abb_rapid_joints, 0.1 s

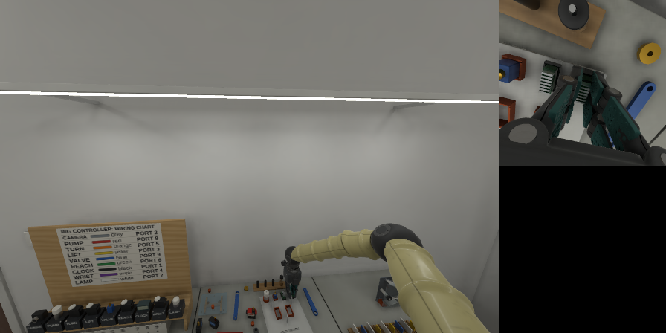R joints 97 31 41 75 -68 -49 27, 854 -298 35, 0 0 -100, 9 -100 0, 13. Torso joints 780. Base. Head -5 13. Camera 140 -8 901, 97 -9 -22, -9 -100 0
MoveAbsJ [96.5,31.1,41.0,74.9,-68.1,-48.6,27.5], vmax, fine, tool0;
g_MoveTo 13.1;
Set_torso [780.0];
Set_base [0.0,0.0,0.0];
Set_head [-5.1,12.8];

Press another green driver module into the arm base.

MoveAbsJ [95.5,30.9,41.0,74.1,-68.0,-48.2,27.1], vmax, fine, tool0;
g_MoveTo 0.0;
Set_head [-5.1,12.3];
